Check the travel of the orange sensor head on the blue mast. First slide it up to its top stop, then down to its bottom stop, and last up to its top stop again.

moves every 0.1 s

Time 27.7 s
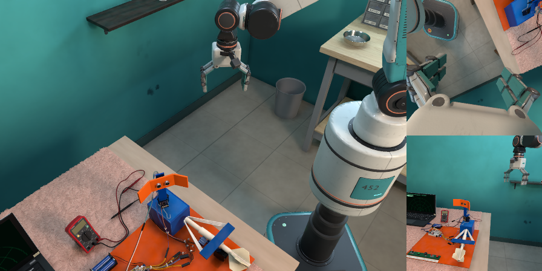C543 R523666484500600500400500494120e626550465

R501499500
R498500497498503500500
R494503492494509501500
R489507486490515502500
R485510481486521501500
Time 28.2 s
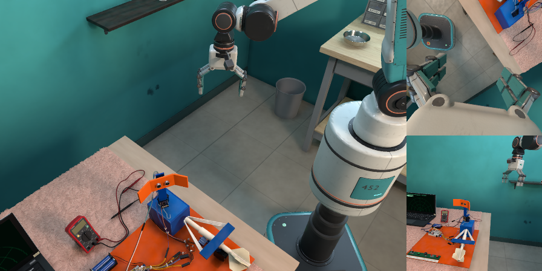C543 R519669479498599489401499511120e623551465

R482513477482524500500
R479515474480526499500
R479516473479526497500
R480516472478526496496
R481517471477525495500
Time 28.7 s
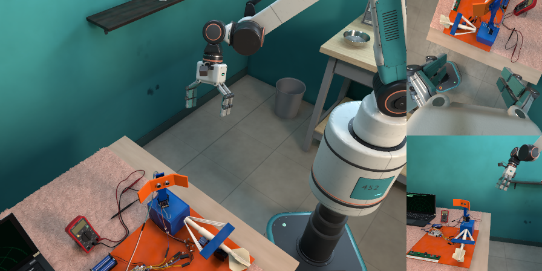C543 R507678465490589456418518555116e609556470

R481517470477523493489
R482516470477522491500
R483516471476520489492
R484516471476518488500
R483516471476517487492
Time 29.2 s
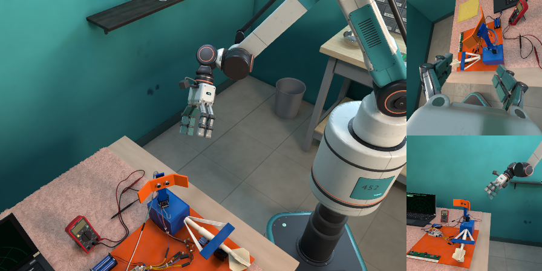C543 R497688448483566427451559565098e591568474

R483515469476515485500
R484514468475512484494
R485513468476510483500
R487512469477508483500
R490510473479505484500
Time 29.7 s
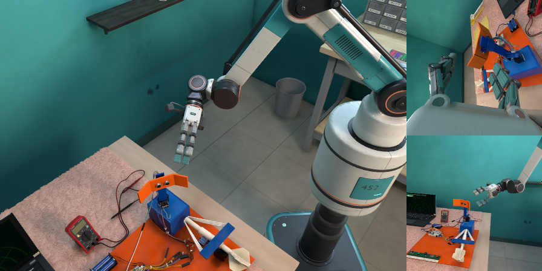C543 R489696431482535408487592538087e572587476

R492507478482503486500
R495505483487502489500
R497504488491501492500
R499502492494500495500
R499501495497500498500
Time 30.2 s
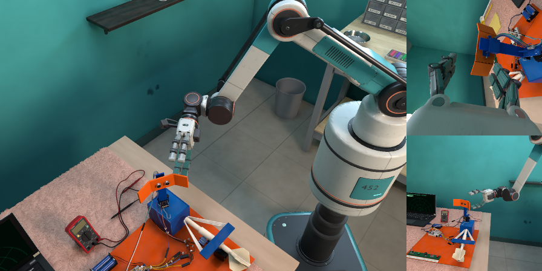C543 R486699424484520403505598519087e563599474

R499500497
hold
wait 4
R502498500
R502497500
hold
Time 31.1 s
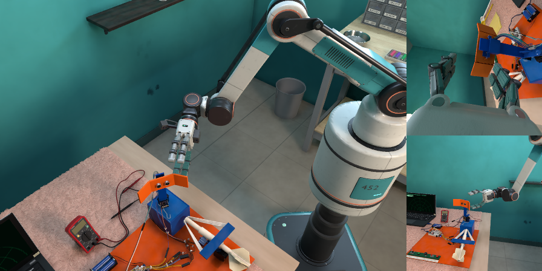C543 R486699424484520403504598519087e563600474

hold
R502501500
R507510501499503500500
R511518501499505500495
R508515496500504500500
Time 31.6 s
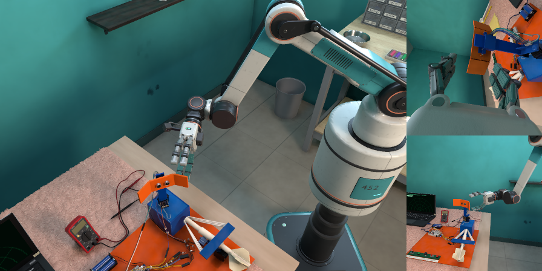C543 R488703424480519404505598518086e562602475

R501508489501502500488
R498503485
R498502486500500500490
R499501490
R500500492500500500493
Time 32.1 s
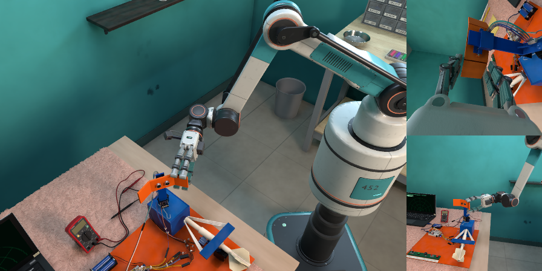C543 R487706418479519404506598518064e560604471

R501499495
hold
hold
hold
R501496500
R501490500e499493500
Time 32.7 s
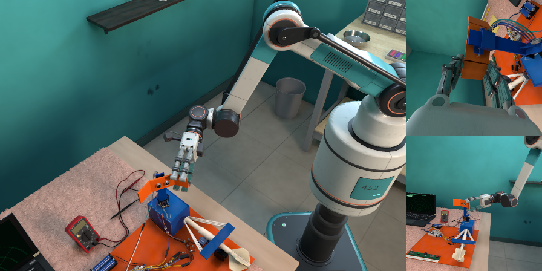C543 R487706416479519404506598518057e561604470

R501484500e499487500
R501484500e498487500
R501490500
hold
R501498500
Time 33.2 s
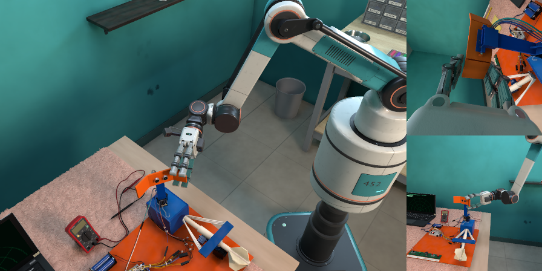C543 R487701416479519404506598518058e561599470

hold
hold
hold
R501499500
R501503500
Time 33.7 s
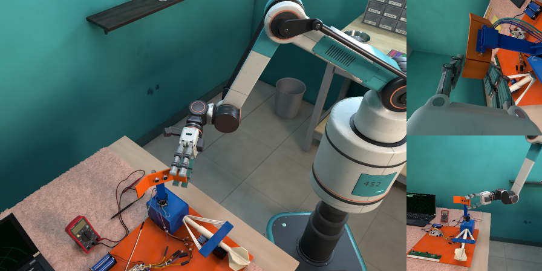C543 R487701416479519404506598518057e561599470

R501511500e498514500
R501519500e499522500
R500525500e498527500
R500524500e497526500
R501520500e498522500
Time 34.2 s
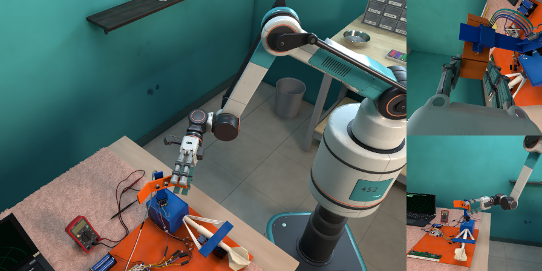C543 R487712416479519404506598518057e559609470

R501516500e500519500
R501517500e500520500
R501519500e500522500
R501515500e501518500
R501507500e502511500
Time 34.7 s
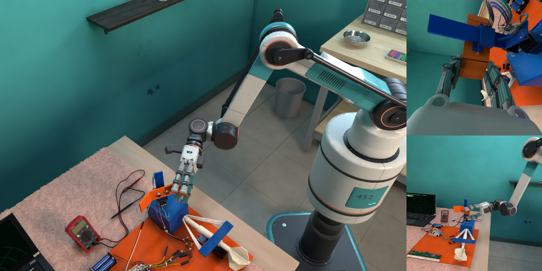C543 R487722416479519404506598518057e560620470

hold
hold
hold
hold
hold
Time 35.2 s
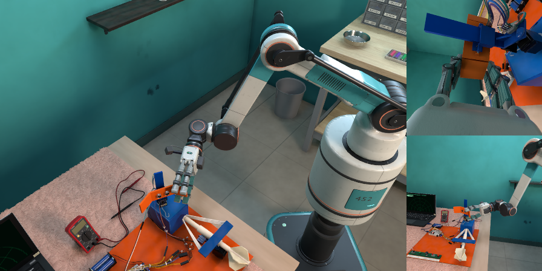C543 R487723416479519404506598518057e560620470

hold
R501496500e499499500
R501489500e499492500
R501481500e500484500
R501475501e500479500
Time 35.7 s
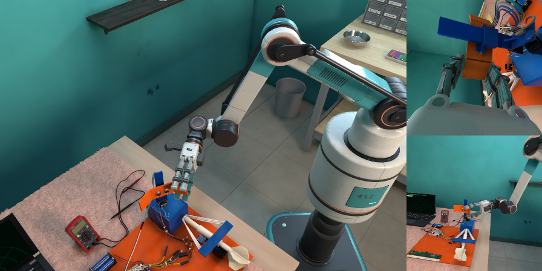C543 R487717416479519404506598518058e561616470

R501475501e501479500
R501480500e499483500
R501481500e498484500
R501481500e498484500
R501481500e499484500
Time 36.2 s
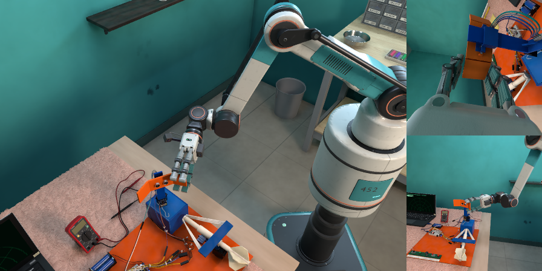C543 R487706416479519404506598518057e561605470

R501481500e499484500
R501483500e498485500
R501489500e496491500
hold
hold
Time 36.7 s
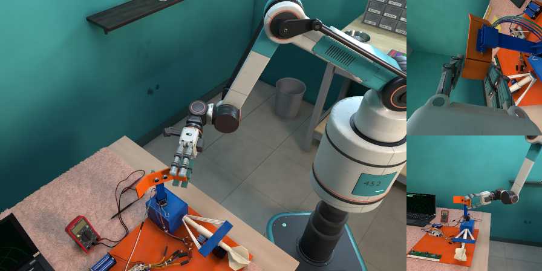C543 R487701416479519404506598518057e560599470

hold
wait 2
R502498500500500500506
hold
hold
R501498501
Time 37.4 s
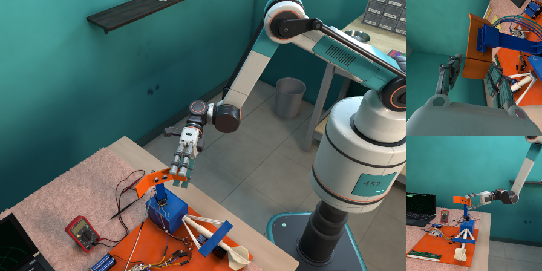C543 R487701416479519404506598518063e560598470

R501497504500500500521
R503496509
R505494518500500500529
R507492526
R509488531500500500526
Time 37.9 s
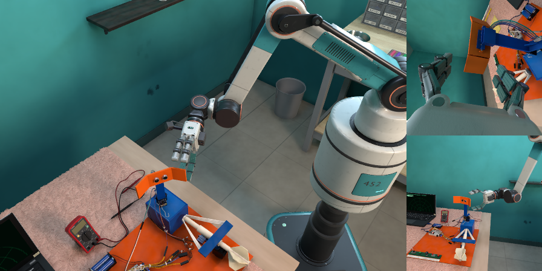C543 R489699424479519404506598518103e562597474

R509484533
R508481531
R507480525
R505483518
R503488510
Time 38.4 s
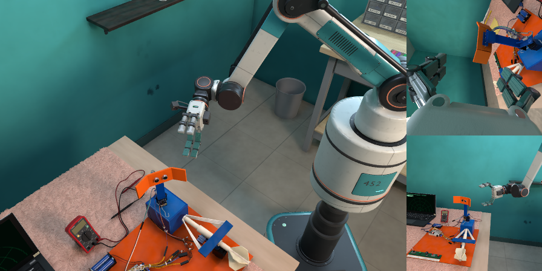C543 R493690439479519404506598518120e568589483

R501493504
R501497501
hold
hold
hold
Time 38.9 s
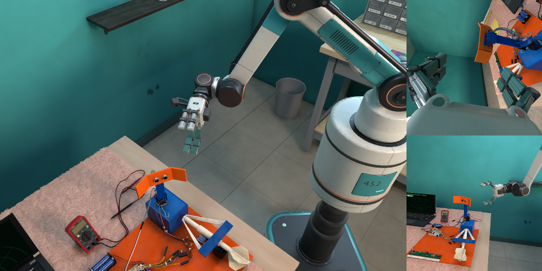C543 R493688440479519404506598518120e569588483

hold
hold
hold
hold
hold
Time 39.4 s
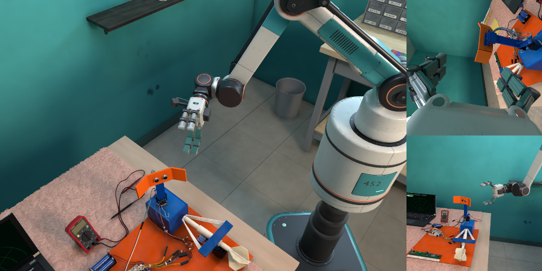C543 R493688440479519404506598518120e569588483

done
